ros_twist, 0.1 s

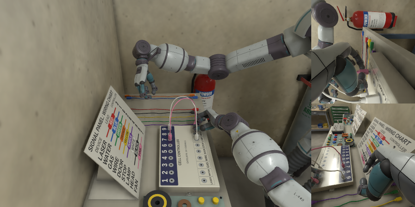R 772 -169 180, -42 22 -88, 46 89 0, 9, tips 24 37 133, 26 79 136, 9 54 92. L 567 -86 65, 79 -22 -57, 20 97 -11, 0, tips 23 -44 132, 30 -72 136, 9 -56 79. Base. Camera 703 747 761, 5 -83 -56, -100 -4 -3

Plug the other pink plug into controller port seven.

right_twist: {linear: {x: 0.000, y: 0.000, z: 0.000}, angular: {x: 0.00, y: 0.00, z: 0.00}}
right_gripper: {position: 0.009}
right_thumb: {thumb_x: 0.000, thumb_y: 0.000, thumb_z: 0.000}
right_index: {index_x: 0.000, index_y: 0.000, index_z: 0.000}
right_middle: {middle_x: 0.000, middle_y: 0.000, middle_z: 0.000}
left_twist: {linear: {x: 0.006, y: -0.001, z: -0.014}, angular: {x: 0.00, y: 0.00, z: 0.00}}
left_gripper: {position: 0.000}
left_thumb: {thumb_x: 0.000, thumb_y: 0.000, thumb_z: 0.000}
left_index: {index_x: 0.000, index_y: 0.000, index_z: 0.000}
left_middle: {middle_x: 0.000, middle_y: 0.000, middle_z: 0.000}
cmd_vel: {linear: {x: 0.000, y: 0.000}, angular: {z: 0.00}}
